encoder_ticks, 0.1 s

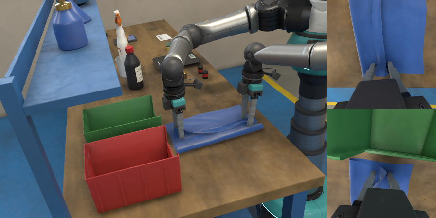R joints 74 58 -75 81 82 -90 64, 452 -342 21, 0 0 -100, -68 -73 0, 34. L joints 88 -7 -99 97 -101 81 -117, 296 -163 17, 14 -5 -99, -68 -74 -6, 35. Torso joints 253. Camera 1175 119 622, -70 -50 -51, -52 85 -12
2890,2712,1197,2966,2976,1024,2775,34,3051,1963,926,3151,894,2971,719,35,253

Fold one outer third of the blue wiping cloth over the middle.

2889,2714,1197,2966,2976,1024,2774,31,3051,1959,926,3149,894,2971,721,31,253
